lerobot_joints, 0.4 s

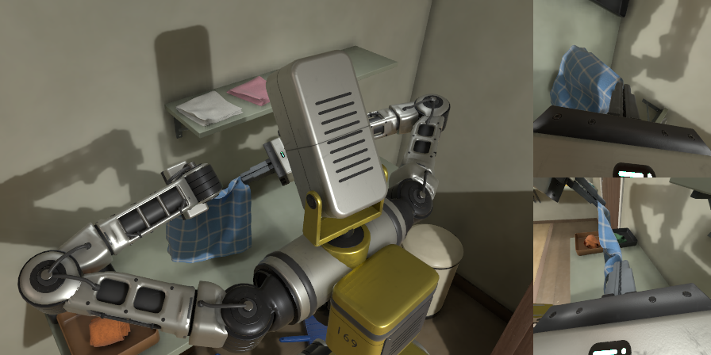R joints 125 64 -123 134 102 -10 159, 397 -59 257, 40 85 -35, 91 -30 30, 2. L joints 110 49 -79 138 69 -93 -5, 414 140 293, 76 -5 -65, 65 0 76, 2. Torso joints 323. Base. Camera -303 468 917, 61 -52 -60, -65 -76 0
{"right_j1.pos": 125.2, "right_j2.pos": 64.2, "right_j3.pos": -123.1, "right_j4.pos": 133.9, "right_j5.pos": 101.9, "right_j6.pos": -10.2, "right_j7.pos": 159.2, "right_grip.pos": 2, "left_j1.pos": 110.3, "left_j2.pos": 49.2, "left_j3.pos": -79.4, "left_j4.pos": 137.5, "left_j5.pos": 68.7, "left_j6.pos": -92.8, "left_j7.pos": -4.6, "left_grip.pos": 2, "t1.pos": 323.1, "forward.pos": 0.0, "left.pos": 0.0, "turn_left.pos": 0.0}

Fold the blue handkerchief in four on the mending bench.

{"right_j1.pos": 130.5, "right_j2.pos": 62.8, "right_j3.pos": -122.4, "right_j4.pos": 134.0, "right_j5.pos": 90.1, "right_j6.pos": -18.4, "right_j7.pos": 165.9, "right_grip.pos": 0, "left_j1.pos": 108.4, "left_j2.pos": 49.8, "left_j3.pos": -81.2, "left_j4.pos": 139.6, "left_j5.pos": 63.5, "left_j6.pos": -91.9, "left_j7.pos": -3.0, "left_grip.pos": 0, "t1.pos": 323.1, "forward.pos": 0.0, "left.pos": 0.0, "turn_left.pos": 0.0}
